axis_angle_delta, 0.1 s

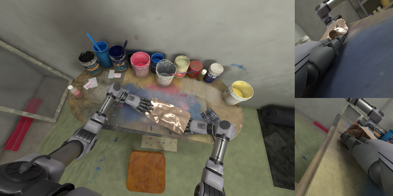R 445 -146 464, -5 33 -94, -15 93 33, 31, tips 58 103 74, 30 143 96, 5 154 101, -20 143 100, -44 122 86. L 450 194 455, 4 -41 -91, -7 91 -41, 29, tips 56 -104 74, 30 -143 97, 5 -154 102, -20 -144 97, -44 -122 86. Base. Camera 216 26 1248, 39 18 -91, 42 -91 0

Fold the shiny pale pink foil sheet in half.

right position: -0.3 -0.7 -0.8; rotation: -0.64 -0.30 -0.71 0.7; gripper: 3.0; thumb: -0.1 0.1 0.0; index: 0.0 0.0 0.0; middle: 0.0 -0.1 0.1; ring: 0.0 0.3 -0.4; little: 0.0 0.0 0.0
left position: -0.3 0.2 -0.7; rotation: 0.96 0.27 0.10 2.3; gripper: 1.5; index: -0.1 0.4 0.5; middle: 0.0 1.1 1.1; ring: 0.0 0.2 0.2; little: 0.0 0.1 0.1
base: 0.0 0.0 0.0
